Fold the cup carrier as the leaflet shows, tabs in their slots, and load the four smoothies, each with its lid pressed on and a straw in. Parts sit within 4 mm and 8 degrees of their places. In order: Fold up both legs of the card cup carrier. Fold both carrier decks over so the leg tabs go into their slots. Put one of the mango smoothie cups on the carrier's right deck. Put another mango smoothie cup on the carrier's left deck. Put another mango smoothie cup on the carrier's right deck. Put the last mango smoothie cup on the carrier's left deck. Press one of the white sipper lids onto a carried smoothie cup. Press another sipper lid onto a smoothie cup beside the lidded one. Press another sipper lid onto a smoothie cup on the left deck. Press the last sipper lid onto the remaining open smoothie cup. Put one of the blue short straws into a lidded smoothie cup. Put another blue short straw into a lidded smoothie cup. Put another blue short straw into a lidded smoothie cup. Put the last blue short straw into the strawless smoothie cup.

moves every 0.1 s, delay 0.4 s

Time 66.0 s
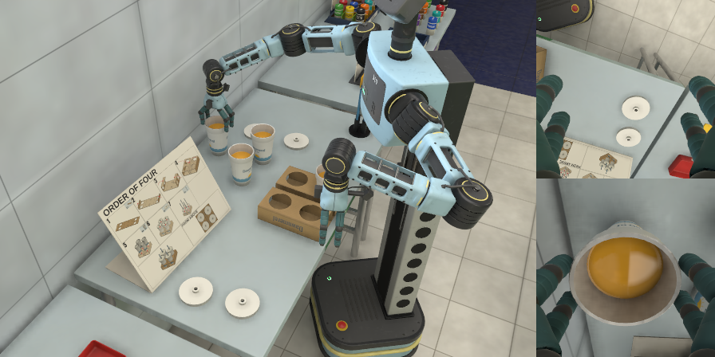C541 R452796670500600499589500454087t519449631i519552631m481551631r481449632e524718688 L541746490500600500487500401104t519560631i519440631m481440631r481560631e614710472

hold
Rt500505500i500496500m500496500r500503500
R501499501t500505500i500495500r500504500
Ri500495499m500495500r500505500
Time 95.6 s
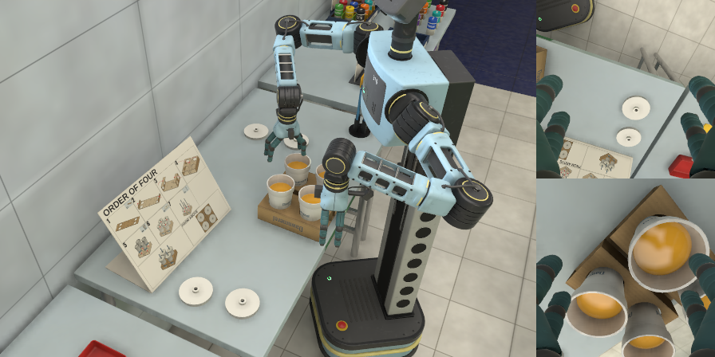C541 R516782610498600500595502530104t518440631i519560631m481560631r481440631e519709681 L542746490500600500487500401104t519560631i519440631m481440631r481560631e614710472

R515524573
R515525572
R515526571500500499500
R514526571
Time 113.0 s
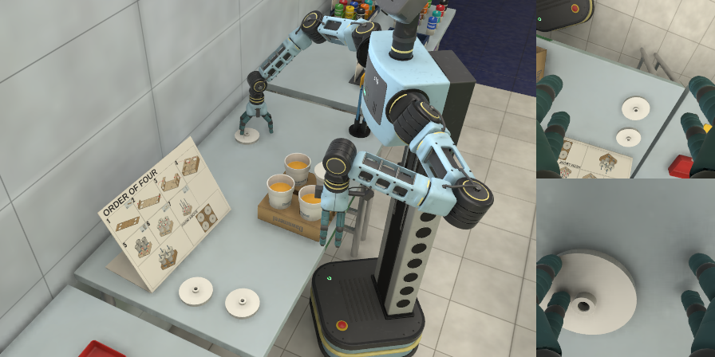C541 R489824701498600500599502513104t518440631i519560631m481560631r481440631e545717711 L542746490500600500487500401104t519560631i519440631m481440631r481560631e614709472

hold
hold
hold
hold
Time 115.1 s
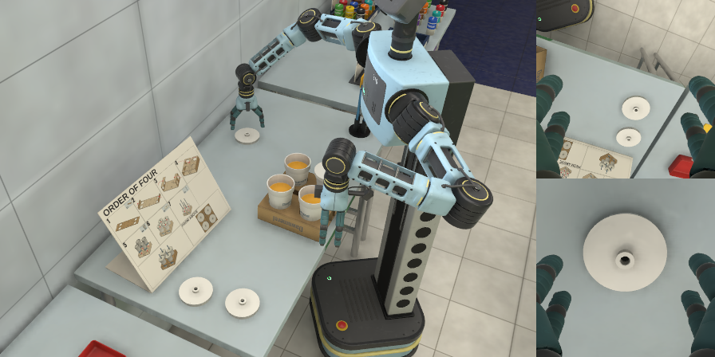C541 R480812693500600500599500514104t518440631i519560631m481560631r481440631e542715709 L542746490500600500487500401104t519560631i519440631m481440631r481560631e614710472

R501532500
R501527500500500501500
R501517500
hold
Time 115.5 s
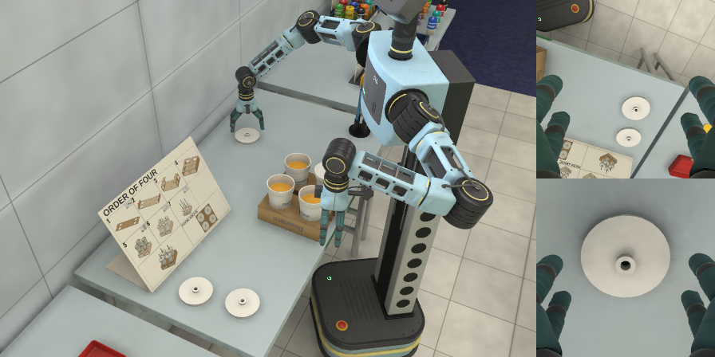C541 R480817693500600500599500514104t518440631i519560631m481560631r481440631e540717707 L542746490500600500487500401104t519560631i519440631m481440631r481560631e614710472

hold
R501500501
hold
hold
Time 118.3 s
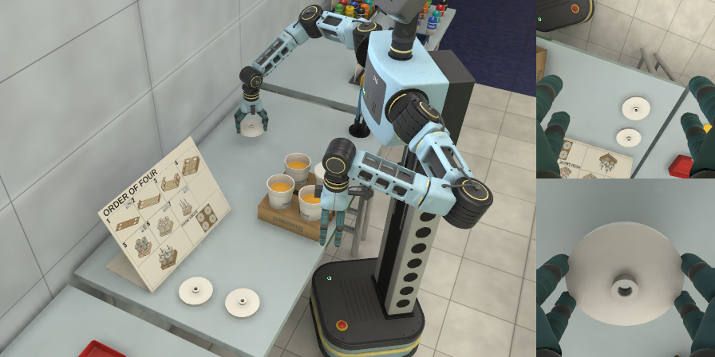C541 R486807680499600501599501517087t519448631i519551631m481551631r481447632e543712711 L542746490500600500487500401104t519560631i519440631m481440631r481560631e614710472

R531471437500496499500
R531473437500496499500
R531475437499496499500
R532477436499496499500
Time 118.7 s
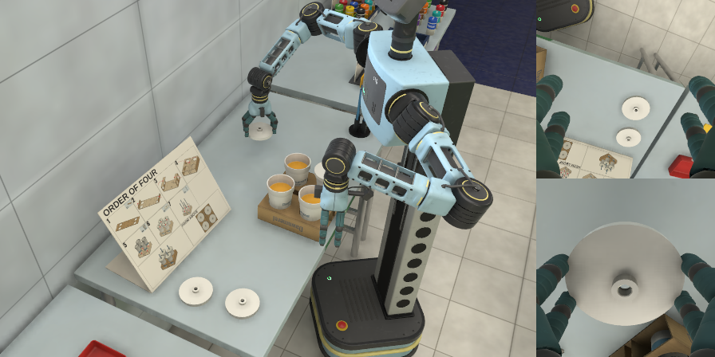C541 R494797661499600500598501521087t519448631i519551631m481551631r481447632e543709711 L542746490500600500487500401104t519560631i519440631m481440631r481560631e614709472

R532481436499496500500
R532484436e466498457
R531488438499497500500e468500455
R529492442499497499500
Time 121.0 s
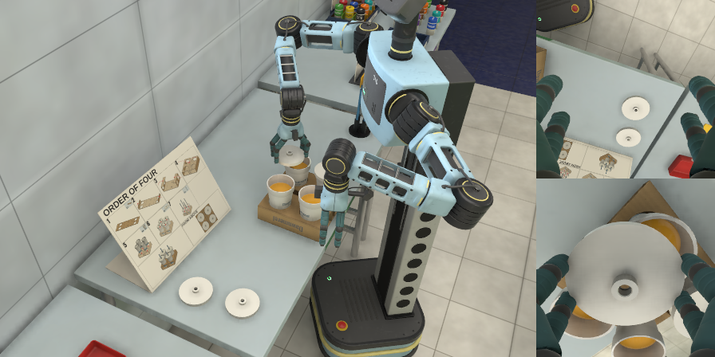C541 R519783608500600500595500530087t519448631i519551631m481551631r481447632e520709682 L542746490500600500487500401104t519560631i519440631m481440631r481560631e614709472

R506515504i501464497m501463497r501537498
R503513502500500500500i501464497m501463497r501537498
R501512501t499523500i502464497m501463497r502537498
R501511501i502464497m502463497r502537498
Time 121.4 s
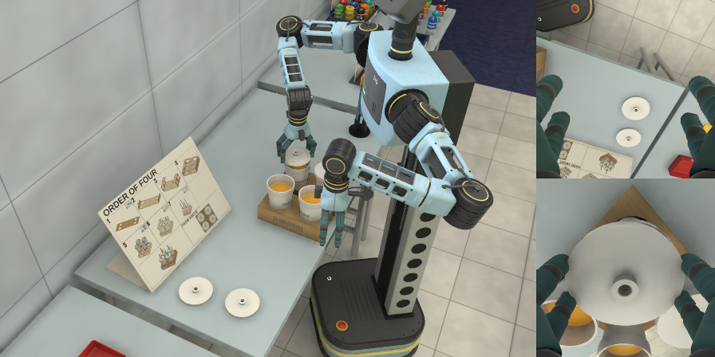C541 R525786611500600500595500530087t519448631i519551631m481551631r481447632e521711685 L542746490500600500487500401104t519560631i519440631m481440631r481560631e614710472

R501511501i502464497m502463497r502537498
R501510501i502464497m502463497r502537498
R501508501i502464497m502463497r502537498
R501508501t499523501i502463497m502463497r502536498
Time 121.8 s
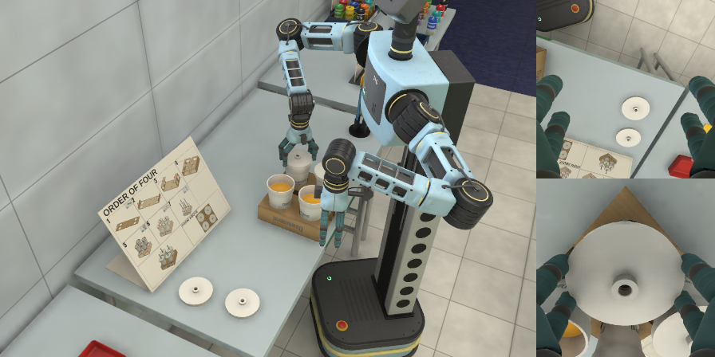C541 R527790612500600501595500530087t519448631i519551631m481551631r481447632e521713684 L541746490500600500487500401104t519560631i519440631m481440631r481560631e614709472

R501508501i502463497m502463497r502536498
Ri502463497m502463497r502536498
R501503502
R501500502
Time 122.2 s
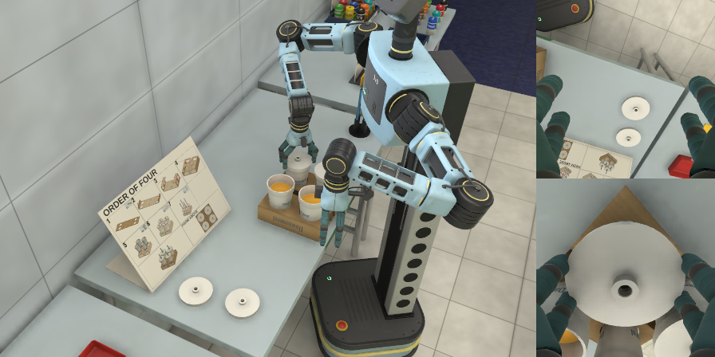C541 R527792612500600500595500530087t519448631i519552631m481551631r481447632e521714684 L542746490500600500487500401104t519560631i519440631m481440631r481560631e614709472

hold
R501500501
hold
hold
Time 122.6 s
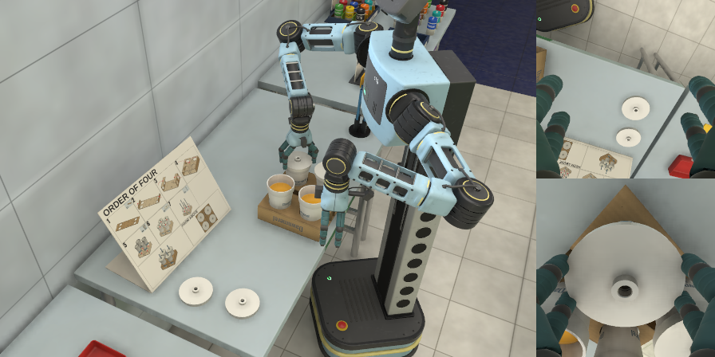C541 R527793612500600500595500530087t519448631i519551631m481551631r481447632e522715684 L542746490500600500487500401104t519560631i519440631m481440631r481560631e614709472

R501500501
hold
hold
hold
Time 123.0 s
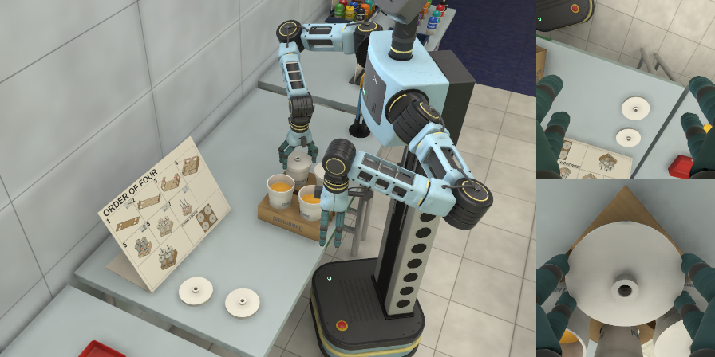C541 R527793612500600500595500530087t519448631i519551631m481551631r481447632e522715684 L541746490500600500487500401104t519560631i519440631m481440631r481560631e614709472

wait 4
Rt500522501i500465498m500465498r500535499
Rt500510501i500483501m500483501r500517501
Rt500499500i500501500m500501500r500499500
Rt500498500i500502500m500502500r500498500
Rt500496500i500504500m500504500r500496500
Rt500494500i500507500m500507500r500494500
Rt499494500i500507500m500507500r500494500
Rt499497500i500504500m500504500r500497500
R501499501
R501493501r500501500
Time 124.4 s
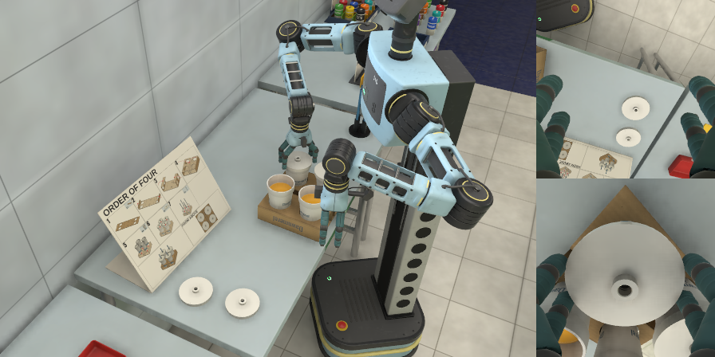C541 R527793612500600500595500531095t519444631i519555631m481555631r481444631e522715684 L542746490500600500487500401104t519560631i519440631m481440631r481560631e614709472

R501482502
R500469506
R498458514
R495459529
R492469546
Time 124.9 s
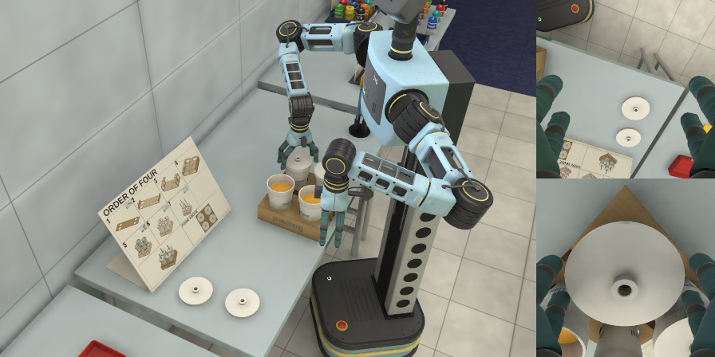C541 R527792612500600500595500531105t518440631i519561631m481560631r481439631e521714684 L542746490500600500487500401104t519560631i519440631m481440631r481560631e614709472

R490482558
R490491562
R491495556
R493497545
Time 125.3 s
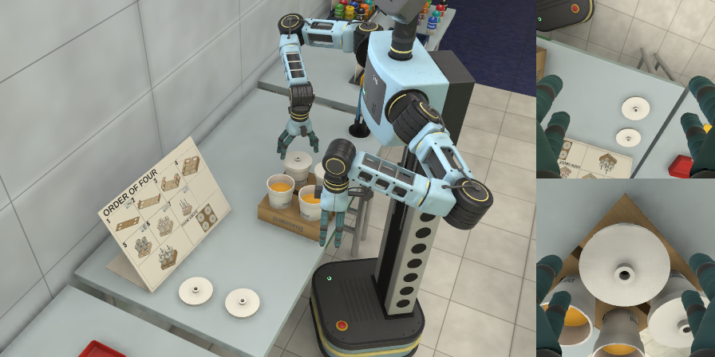C541 R526781615500600500595500531105t518440631i519560631m481560631r481440631e523709689 L542746490500600500487500401104t519560631i519440631m481440631r481560631e614709472

R496498530
R498499517
hold
hold
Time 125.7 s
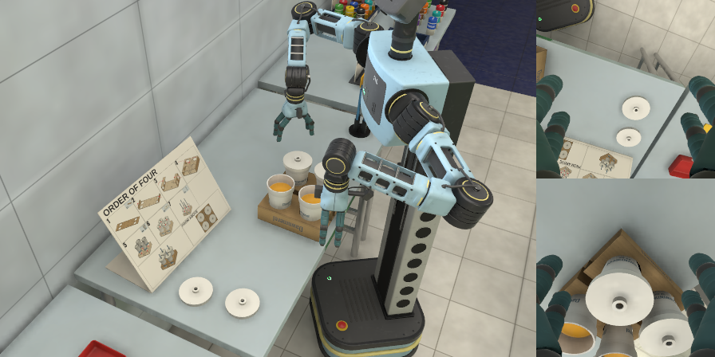C541 R523777632500600500595500530105t518440631i519560631m481560631r481440631e536706706 L542746490500600500487500401104t519560631i519440631m481440631r481560631e614710472

hold
hold
B500501499
B499505493
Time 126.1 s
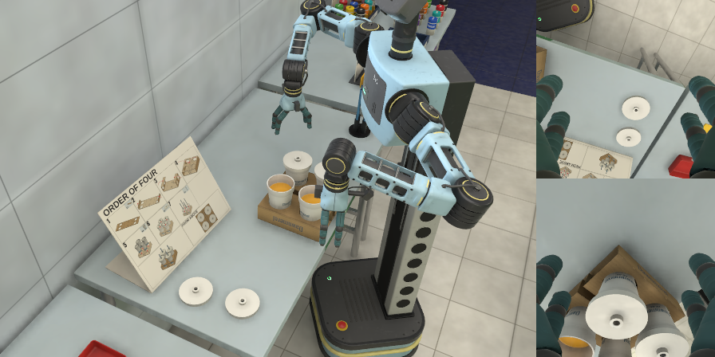C541 R522776639500600500595500531105t518440631i519560631m481560631r481440631e543705711 L542746490500600500487500401104t519560631i519440631m481440631r481560631e614709472

B497513481
B495523468
B494532456
B493540445
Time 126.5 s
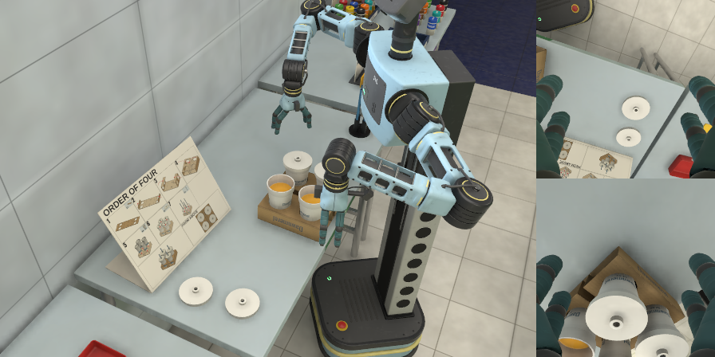C541 R522776640500600500595500530105t518440631i519560631m481560631r481440631e543705711 L541746490500600500487500401104t519560631i519440631m481440631r481560631e614709472

B492546436
B492551429
B492555424
B492557420
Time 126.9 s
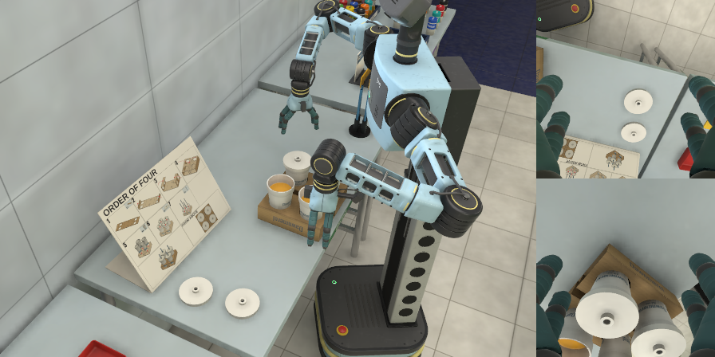C541 R529776639500600500598500520105t518440631i519560631m481560631r481440631e555705708 L534746488500600500477500403104t519560631i519440631m481440631r481560631e606710463

B492557420
B492555422
B492553427
B492548433
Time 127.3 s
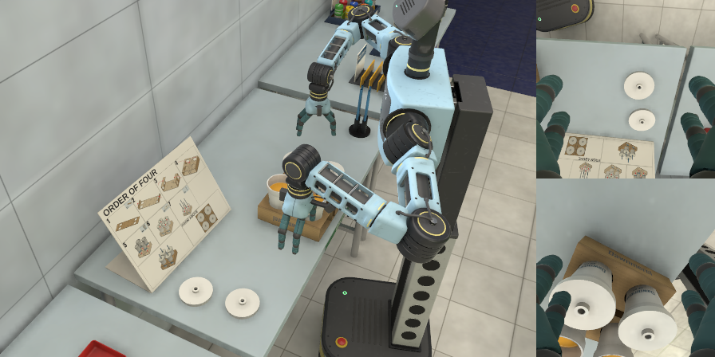C541 R545776632500600500600500499105t518440631i519560631m481560631r481440631e583705696 L517746484500600500457500410104t519560631i519440631m481440631r481560631e584709446

B493542441
B494535451
B495527462
B496518475
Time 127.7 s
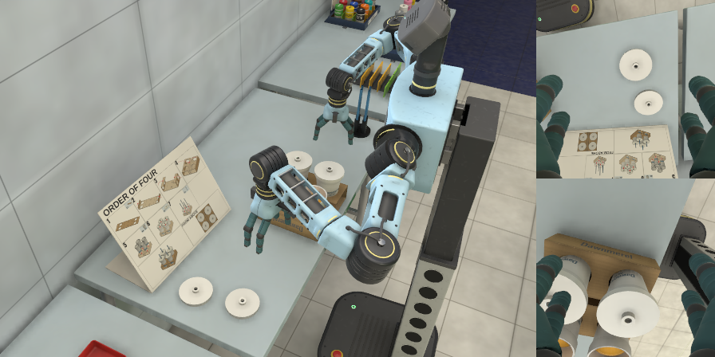C541 R559776623500600500597500477105t518440631i519560631m481560631r481440631e611705676 L499746484500600500438500421104t519560631i519440631m481440631r481560631e555709433

B498508488
hold
hold
hold
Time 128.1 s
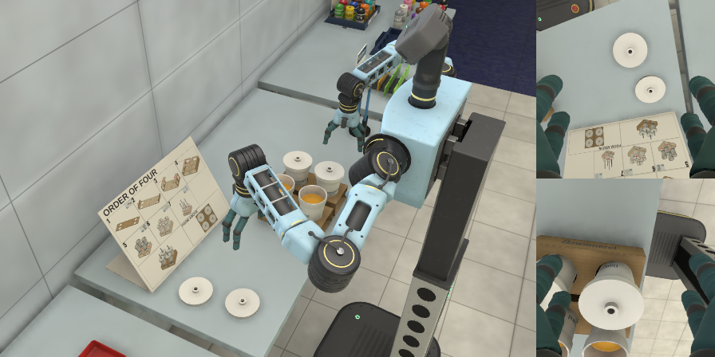C541 R566776616500600500594500465105t518440631i519560631m481560631r481440631e627705660 L489746486500600500428500430104t519560631i519440631m481440631r481560631e535709427

hold
hold
R507493507 L494510500
R513486519 L487521504
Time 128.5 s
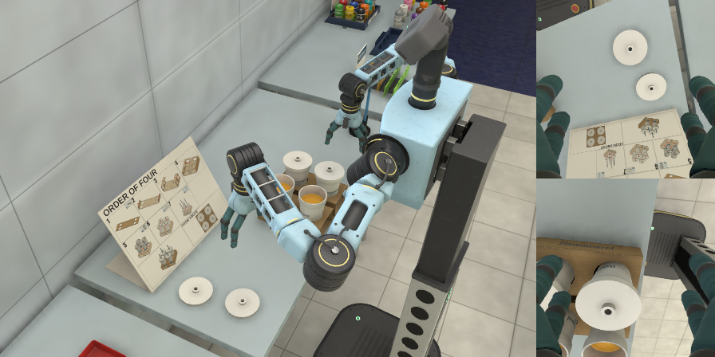C541 R567776616500600500593500463105t518440631i519560631m481560631r481440631e629705657 L488746487500600500428500431104t519560631i519440631m481440631r481560631e532709427

R522476533 L477535507
R528469543 L470546509
R533463550 L465554510
R535461553 L462559510
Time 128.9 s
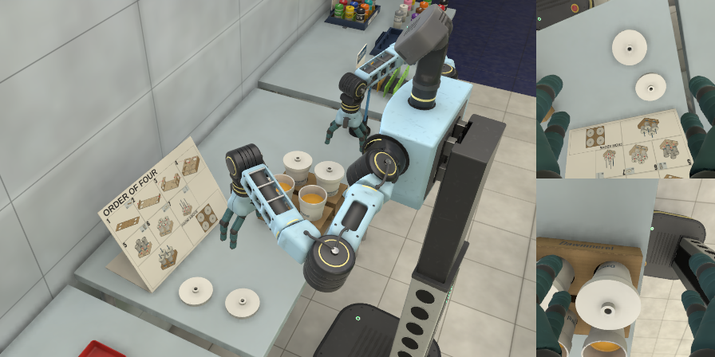C541 R568775616500600500593500463105t518440631i519560631m481560631r481440631e629705657 L487748487500600501428500431104t519560631i519440631m481440631r481560631e533709427

R536460554 L460561510
R536459554 L459562510
R536461552 L459562510
R534463549 L459562510
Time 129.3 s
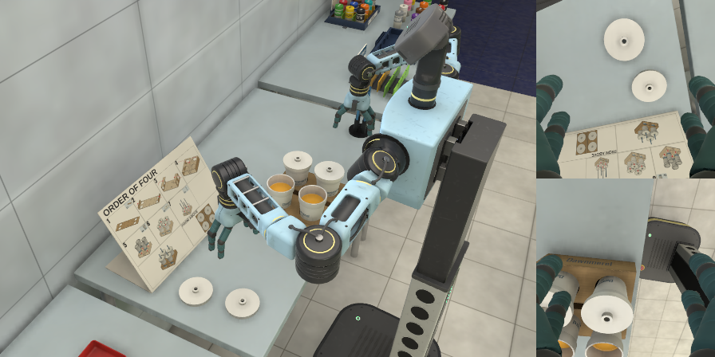C541 R576766629500600500593500463105t518440631i519560631m481560631r481440631e646703654 L478762490501600500428501431104t519560631i519440631m481440631r481560631e527706430

R528470541 L458562510
R522476531e511504491 L459562511
R514485519e505504495 L463560510
L468557509
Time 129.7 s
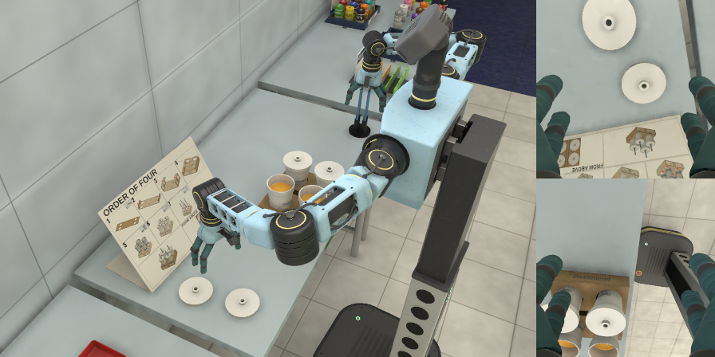C541 R587754646500600500593500464105t518440631i519560631m481560631r481440631e662703646 L465781493502600500428501431104t519560631i519440631m481440631r481560631e515702438

L478549506
L487539504
L494525501
hold
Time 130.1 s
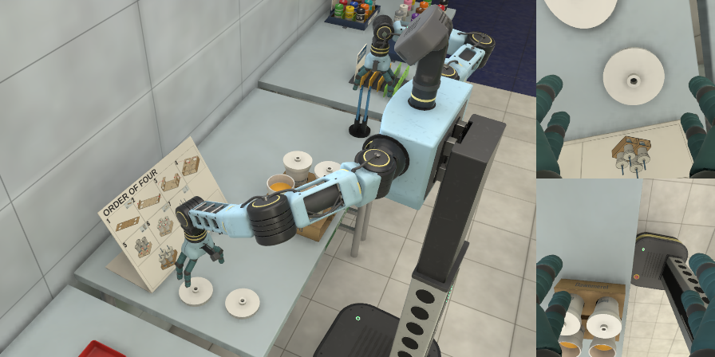C541 R593746655500600500593500463105t518440631i519560631m481560631r481440631e667704643 L453800496502600500428501431104t519560631i519440631m481440631r481560631e504705453

hold
L501501500
hold
hold
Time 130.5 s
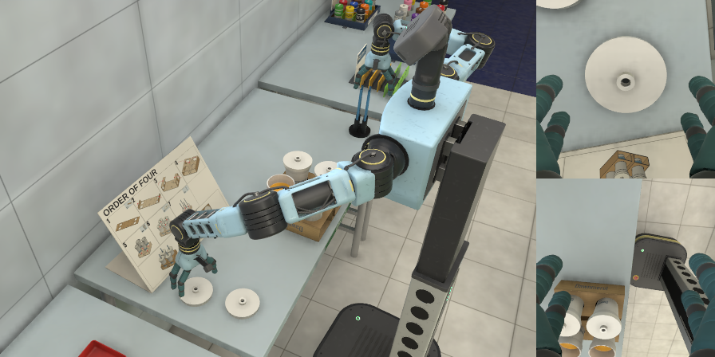C541 R593746656500600500593500463105t518440631i519560631m481560631r481440631e668704642 L448812498501600500428501431104t519560631i519440631m481440631r481560631e499711463

hold
hold
hold
hold
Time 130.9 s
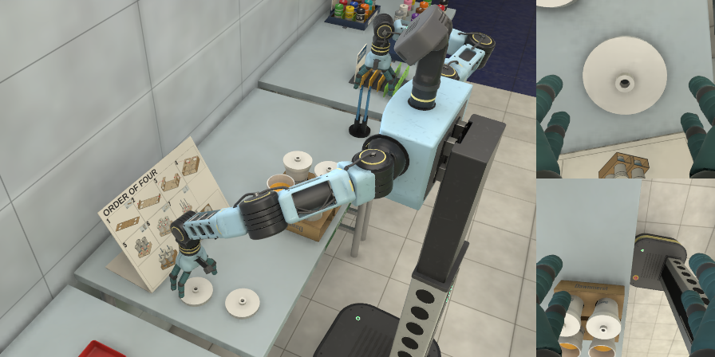C541 R593746656500600500593500463105t518440631i519560631m481560631r481440631e668704642 L448813498500600500428500431104t519560631i519440631m481440631r481560631e499712463

Re500494500 L501508500e498502509
L501517501
L501528501
R501500499 L501533501
L501531500
L501525500
L501516500
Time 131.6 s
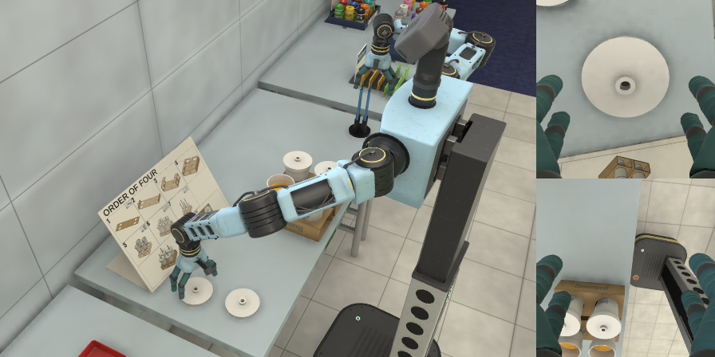C541 R593746656500600500593500463105t518440631i519560631m481560631r481440631e668703642 L448815498500600500428500431104t519560631i519440631m481440631r481560631e499712465

hold
L501503499
hold
hold
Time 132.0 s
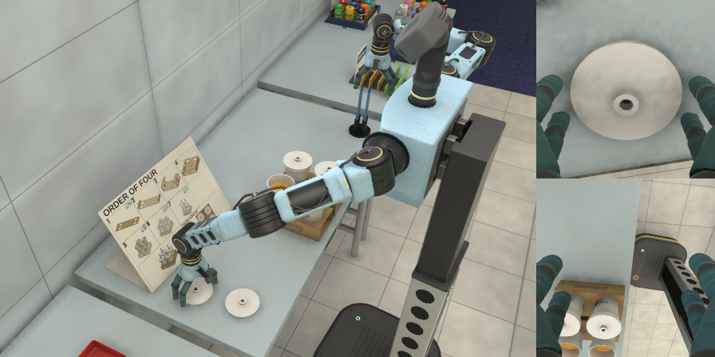C541 R593746656500600500593500463105t518440631i519560631m481560631r481440631e668703642 L448825498500600500428501431104t519560631i519440631m481440631r481560631e499719470

hold
Lt500495500i500506500m500504500r500495500
hold
Lt500495500i500506500m500504500r500495500
Lt500495500i500505500m500504500r500495500
Lt500495500i500505500m500504500r500495500
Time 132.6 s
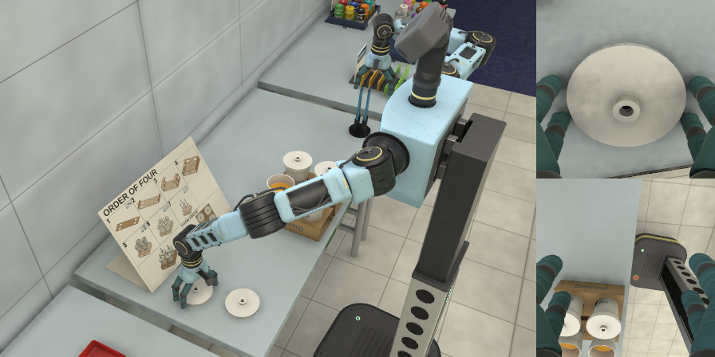C541 R593746656500600500593500463105t518440631i519560631m481560631r481440631e668703642 L448826498500600500428500431104t519560631i519440631m481440631r481560631e499720471

Lt500499500i500501500r500499500
Lt500499500i500503501m500501500r500498500
Lt500490501i500517502m500514502r500485502
Lt500480501i500531500m500528501r500470500
Lt500474499i500540496m500538498r500461497
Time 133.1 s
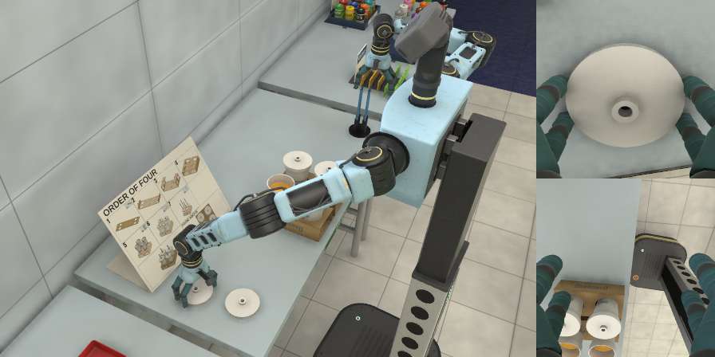C541 R593746656500600500593500463105t518440631i519560631m481560631r481440631e668703642 L448826498500600500428500431091t519553631i519446630m481445631r481554631e499720471

L501493500
L500481500
L504467505500501500500i500539497
L510454513500502500500t499476500
L519450525500503500500
L528453538500503500500
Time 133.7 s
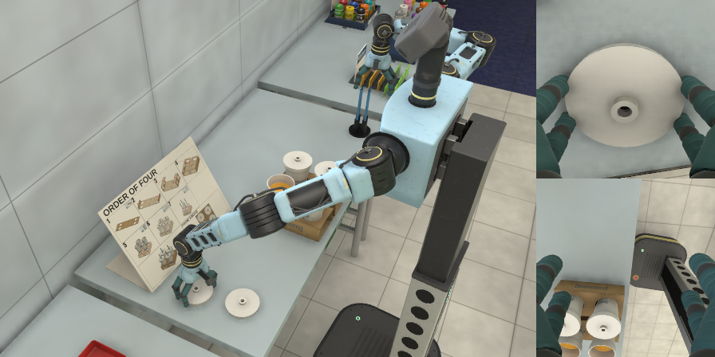C541 R593746656500600500593500463105t518440631i519560631m481560631r481440631e668703642 L448826498500600500428500431087t519550631i519448631m481447632r481551631e499720471

L534459548499503499500
L538463554500503499500
L539466557500504499500e494481513
L540468557500504499500
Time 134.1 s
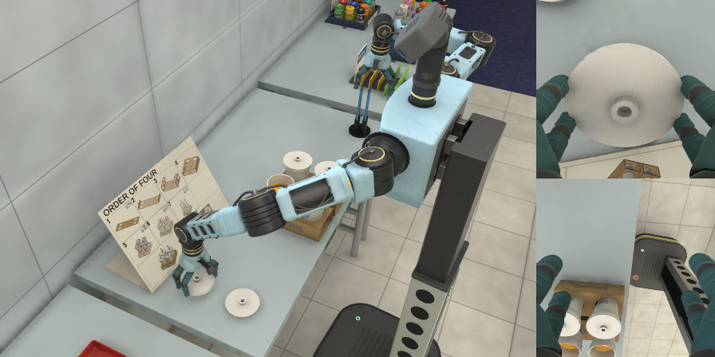C541 R593746656500600500593500463105t518440631i519560631m481560631r481440631e668703642 L450815501499600500427500432087t519550631i519448631m481447632r481551631e499712465

L541470558500504499500
L542472558500504499500
L543474559
L542476559500503500500
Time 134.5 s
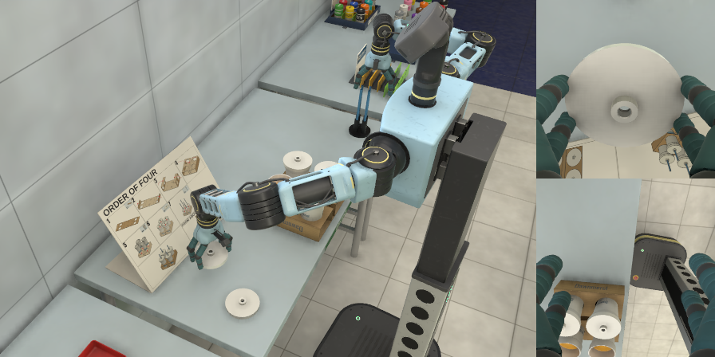C541 R593746656500600500593500463105t518440631i519560631m481560631r481440631e668703642 L460803517499600500424499435087t519550631i519448631m481447632r481551631e498705465

L543478560500504500500
L542480560500504500500e495492547
L543482560500504499500e497494551
L543485560501503499500e500495553
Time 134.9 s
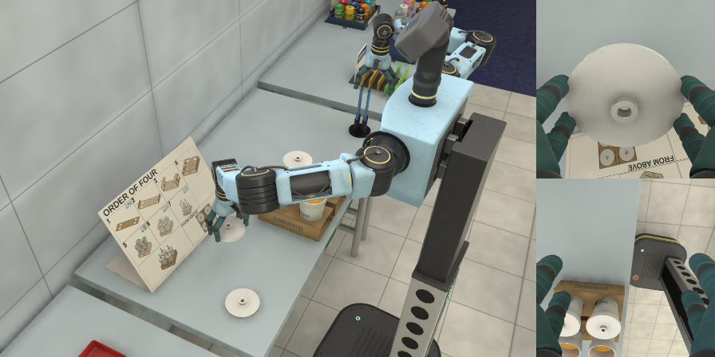C541 R593746656500600500593500463105t518440631i519560631m481560631r481440631e668702642 L473794535500600499422499438087t519550631i519448631m481447632r481551631e496701472

L543487559501503499500
L541489556501503500500
L536491549501503500500
L529493539
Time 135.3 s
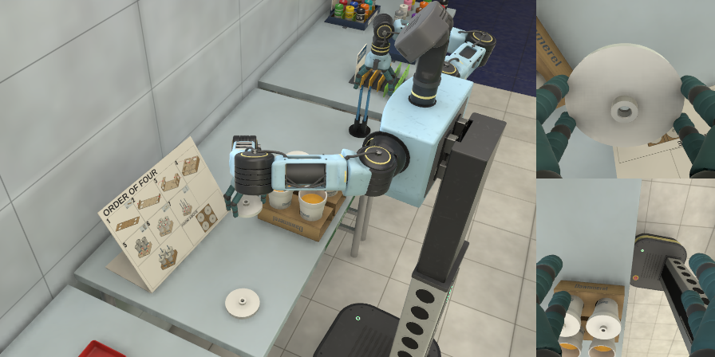C541 R593746656500600500593500463105t518440631i519560631m481560631r481440631e668702642 L486787554499600499419499441087t519550631i519448631m481447632r481551631e494698486

L520495527501502500500
hold
hold
hold
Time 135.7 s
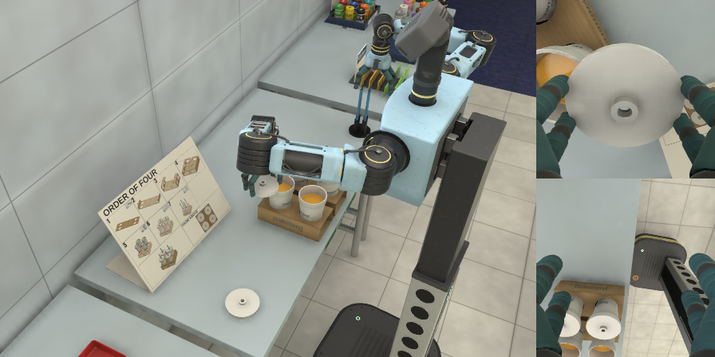C541 R594746656500600500593500463105t518440631i519560631m481560631r481440631e668702642 L498784572500600499418499443087t519550631i519448631m481447632r481551631e495698502

hold
hold
hold
L507501501
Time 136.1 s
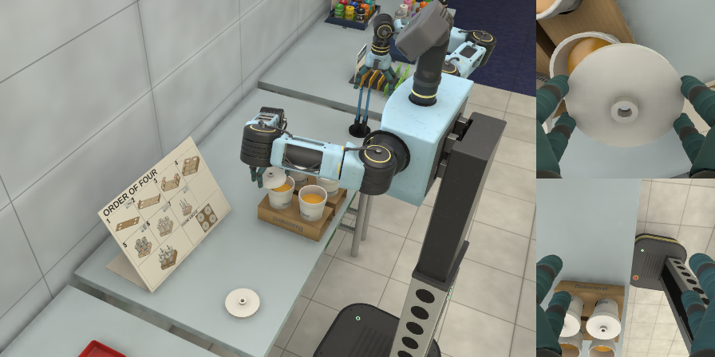C541 R594746656500600500593500463105t518440631i519560631m481560631r481440631e668702642 L503783579500600499417499445087t519550631i519448631m481447632r481551631e497698509

L514504503
L522508506
L524511507
L520514505
L513515502
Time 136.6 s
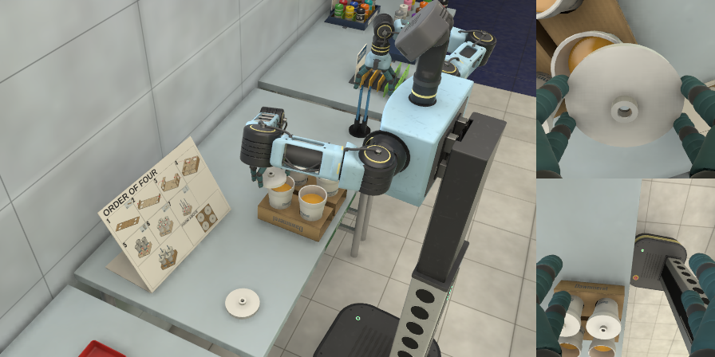C541 R593746656500600500593500463105t518440631i519560631m481560631r481440631e668702642 L504783579500600500417500445087t519550631i519448631m481447632r481551631e497698509

L506514500501500499500
L502513499
L501512499
L500511498500500500500
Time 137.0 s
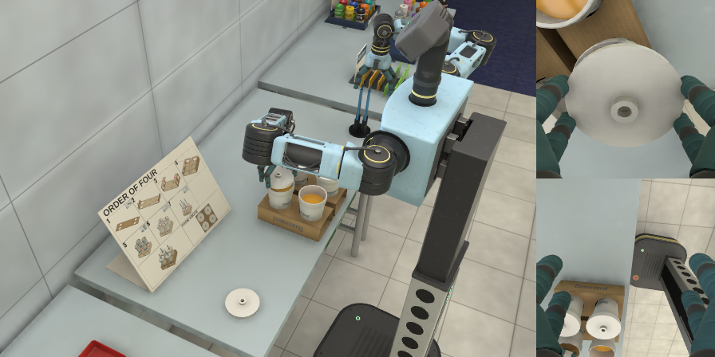C541 R594746656500600500593500463105t518440631i519560631m481560631r481440631e668702642 L510786582500600499417499445087t519550631i519448631m481447632r481551631e498700512

L501510498
L501509498
L501508499
L500509499
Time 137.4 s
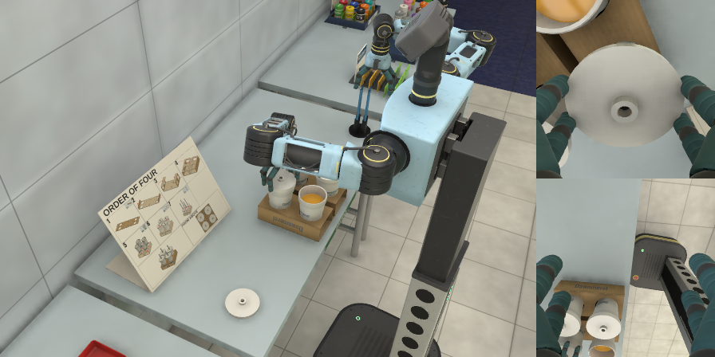C541 R593746656500600500593500463105t518440631i519560631m481560631r481440631e668702642 L512790582500600500417500445087t519550631i519448631m481447632r481551631e499703514

hold
L500506499
L500502499
L500497498
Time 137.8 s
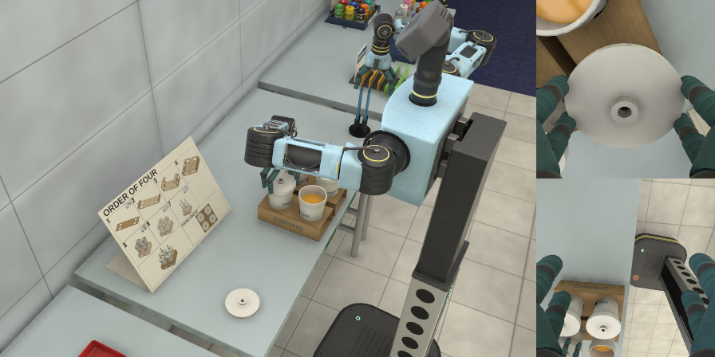C541 R594746656500600500593500463105t518440631i519560631m481560631r481440631e668702642 L512792582500600500417500445087t519550631i519448631m481447632r481551631e499704514

L499495499
hold
L499497499
L500498498
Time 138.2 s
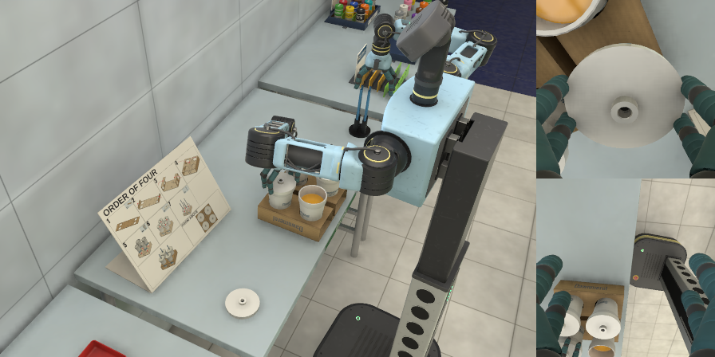C541 R594746656500600500593500463105t518440631i519560631m481560631r481440631e668702642 L512793582500600500417500445087t519551631i519448631m481447632r481551631e499704514

L500500498
L500502498
hold
hold
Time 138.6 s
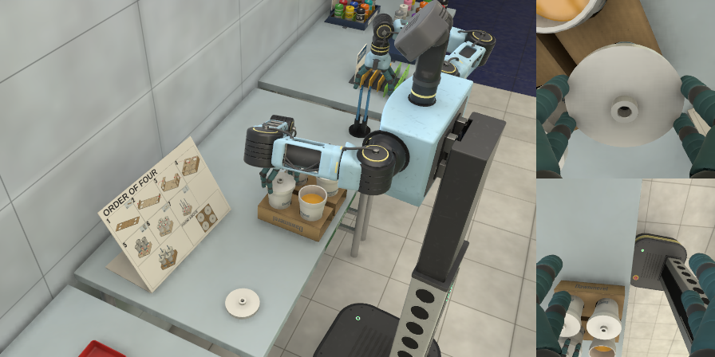C541 R593746656500600500593500463105t518440631i519560631m481560631r481440631e668702642 L511792582500600500417500445087t519550631i519448631m481447632r481551631e499704514

hold
Lt500488501i500520501m500519501r500481501
Lt500499500i500501500m500499500r500499500
Lt500502500i500498500m500498500r500502500
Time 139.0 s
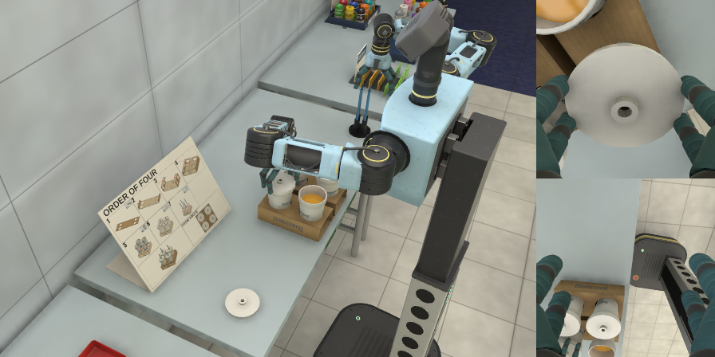C541 R594746656500600500593500463105t518440631i519560631m481560631r481440631e668702642 L511792582500600500417500445087t519551631i519448631m481447632r481551631e499704514

Lt500504500i500496500m500496500r500504500
Lt500509500i500493500m500492500r500508500
Lt499509500i500493500m500492500r500508500
Lt499506500i500497500m500497500r500504500
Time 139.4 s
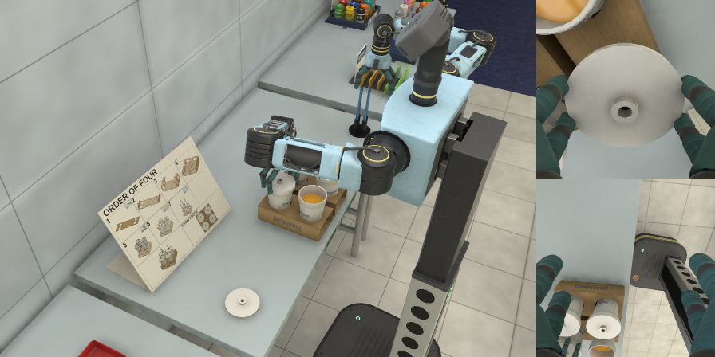C541 R594746656500600500593500463105t518440631i519560631m481560631r481440631e668702642 L511792582500600500417500445088t519551631i519447631m481447632r481552631e499704514

Lt499501500m500501500
L501493498
L501483498t500498500
Re499500502 L499470494e497480492
